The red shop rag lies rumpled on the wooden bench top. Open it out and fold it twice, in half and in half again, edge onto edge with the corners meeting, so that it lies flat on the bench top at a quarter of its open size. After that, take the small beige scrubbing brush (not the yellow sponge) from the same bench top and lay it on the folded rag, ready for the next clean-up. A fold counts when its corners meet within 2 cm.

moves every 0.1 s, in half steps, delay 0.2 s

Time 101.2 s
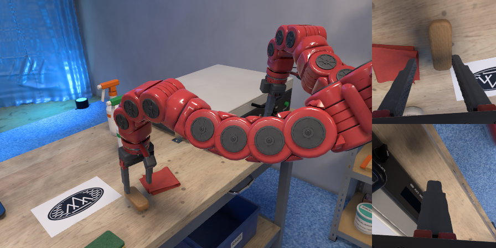C526 R563609468489599511509512401000e578554414 L461628407489598516420501440056e509564367

hold
hold
hold
hold
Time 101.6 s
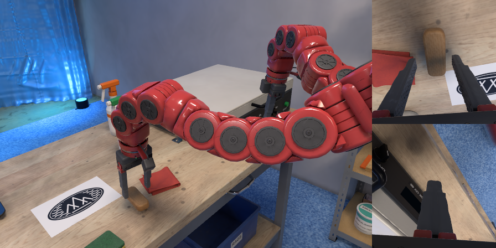C526 R563609468489599511509512401000e578554414 L461628405490598515421501439056e509564367

L497516503
L492534507501500503500
L493546506
L498546504501500503460
L502532501499500502460
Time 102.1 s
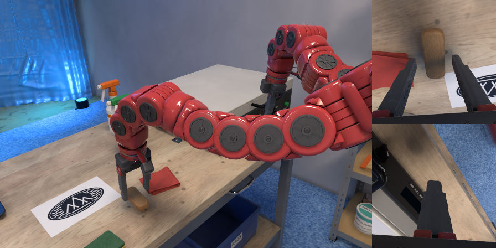C526 R563609468489599511509512401000e578554414 L459632406489598515421501439056e509565369

L503520499499500502460
L501508498499500502460
L501504498499500502490
L501506498500500500490
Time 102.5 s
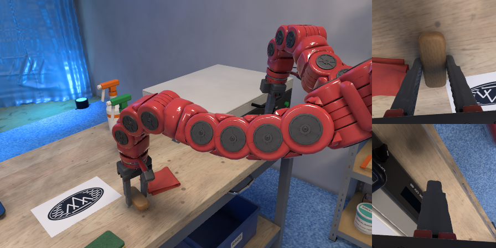C526 R563609468489599511509512401000e578554414 L460636407489598515421500439035e510566370

L501506498502500501490
hold
hold
hold
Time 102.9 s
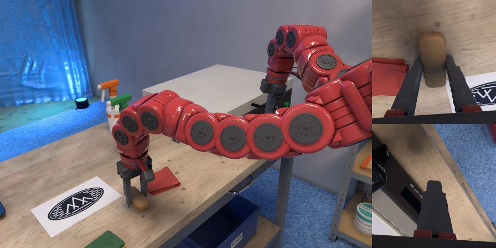C526 R563609468489599511509512401000e578554414 L459636407489598515421500439035e510566370

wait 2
L503484499499498502500
L505462504499496502500
L512442527500486500500
L525442556501478498500
L538460590501468498500
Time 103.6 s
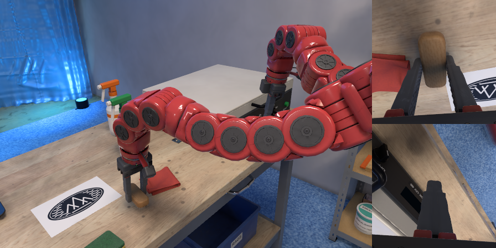C526 R563609468489599511509512401000e578554414 L460631408487598515423499437035e510565370

L546488607500464500500
L542516601500466500500e543466608
L532532579499476502500e536474589
L520540542e523486556
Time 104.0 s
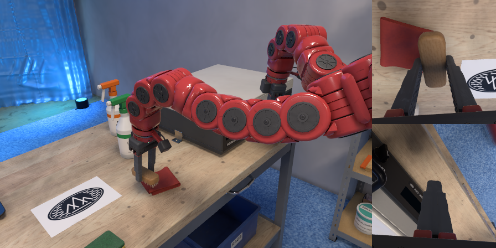C526 R563609468489599511509512401000e578554414 L466627425486598512437501422035e515559386

L510536518
L504530502501498503500
L502522496
hold
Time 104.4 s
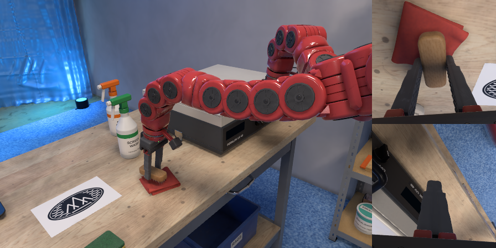C526 R563609468489599511509512401000e578554413 L469634431485598511442500419035e518558394

L501506498
hold
hold
L501502498500500500513
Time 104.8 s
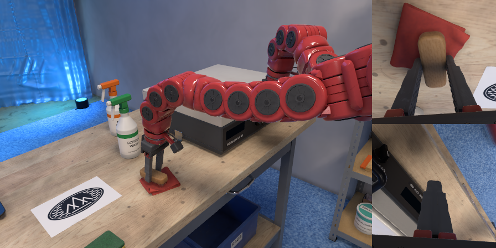C526 R563609468489599511509512401000e578554414 L469635431484598511442500419035e519559394

L501498498500500500517
L503476497
L505452494
L506428483499504497500
R503500497 L503418470496510494500
